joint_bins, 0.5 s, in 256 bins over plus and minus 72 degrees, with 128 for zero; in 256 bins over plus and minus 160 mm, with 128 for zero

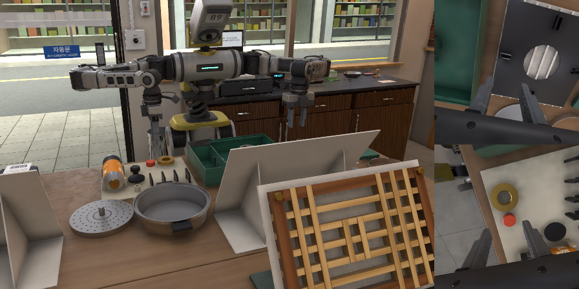R joints 81 78 -79 136 -90 93 -32, 302 -276 123, 0 0 -100, 100 -1 0, 50. L joints 86 56 -80 108 90 -97 51, 423 247 145, 0 0 -100, 1 100 0, 40. Torso joints 379. Base. Camera 1559 -443 564, -89 29 -36, 31 95 -1

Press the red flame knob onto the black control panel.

115 135 121 124 114 114 117 111 128 128 128 128 128 128 128 92 128 128 128 128
